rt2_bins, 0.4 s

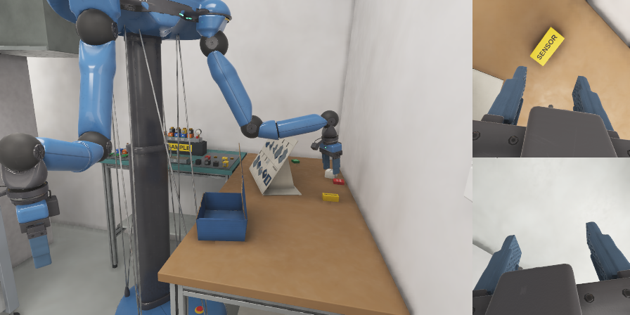R 407 -447 142, -4 3 -100, 100 0 -4, 80. L 412 619 157, 3 21 -98, 95 -32 -4, 57. Base. Camera 1100 -455 507, -76 60 -25, 61 79 3

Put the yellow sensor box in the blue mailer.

0 128 128 128 128 128 128 37 128 135 108 120 137 77 99 128 128 128
